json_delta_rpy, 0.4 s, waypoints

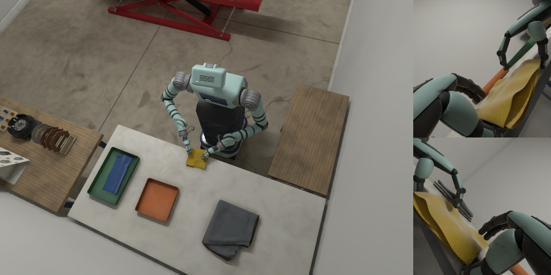R 454 -78 7, 57 40 -72, 59 41 69, 55, tips 13 5 105, 18 73 105, 3 73 105. L 452 46 5, 57 -40 -72, -59 41 -69, 55, tips 13 -6 105, 18 -73 105, 3 -73 105. Base. Camera 826 362 1580, -30 -21 -93, -35 93 -10

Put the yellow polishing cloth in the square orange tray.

{"right": {"position": {"x": -0.4, "y": 7.1, "z": -0.2}, "grip": 0.69, "thumb": {"thumb_x": 0.0, "thumb_y": -0.2, "thumb_z": 0.0}, "index": {"index_x": 0.0, "index_y": 0.2, "index_z": 0.0}, "middle": {"middle_x": 0.0, "middle_y": 0.2, "middle_z": 0.0}}, "left": {"position": {"x": 0.2, "y": -5.2, "z": -0.5}, "grip": 0.69, "thumb": {"thumb_x": 0.0, "thumb_y": 0.3, "thumb_z": 0.0}, "index": {"index_x": 0.0, "index_y": -0.2, "index_z": 0.0}, "middle": {"middle_x": 0.0, "middle_y": -0.2, "middle_z": 0.0}}, "base": {"forward": 0.1, "left": 0.2, "turn_left": 0.0}}
